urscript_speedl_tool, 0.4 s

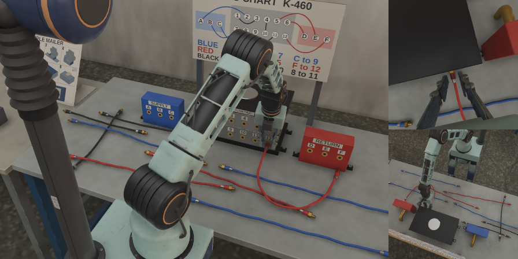R 271 855 1044, 9 97 24, 94 0 -35, 31. Base. Camera 1782, 0 61 80, 100 0 0

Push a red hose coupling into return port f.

speedl(in_tool([-0.014, 0.153, -0.074, -0.04, 0.01, 0.16]), a=5)
rq_move(198)
set_base([-0.001, 0.000, -0.001])
